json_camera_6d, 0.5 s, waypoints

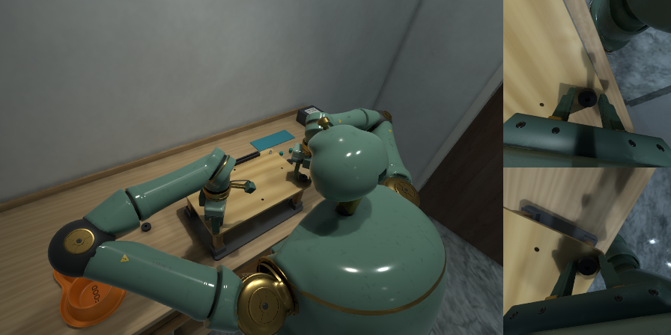R 180 34 889, -8 74 67, 96 25 -15, 42. L -98 153 724, -8 74 67, -5 67 -74, 42. Base. Camera 772, 8 -74 -67
{"right": {"position": [0.180, 0.034, 0.889], "rotation": [0.275, -0.627, 0.729, 0.958, 0.246, -0.150], "gripper": 0.042}, "left": {"position": [-0.098, 0.153, 0.724], "rotation": [0.995, 0.096, 0.018, -0.051, 0.666, -0.744], "gripper": 0.042}, "base": [0.000, 0.000, 0.000]}

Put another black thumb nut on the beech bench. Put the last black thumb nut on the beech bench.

{"right": {"position": [0.180, 0.033, 0.888], "rotation": [0.805, -0.345, 0.483, 0.588, 0.572, -0.571], "gripper": 0.002}, "left": {"position": [-0.097, 0.152, 0.724], "rotation": [0.753, 0.485, -0.445, -0.654, 0.469, -0.594], "gripper": 0.002}, "base": [0.000, 0.000, 0.001]}
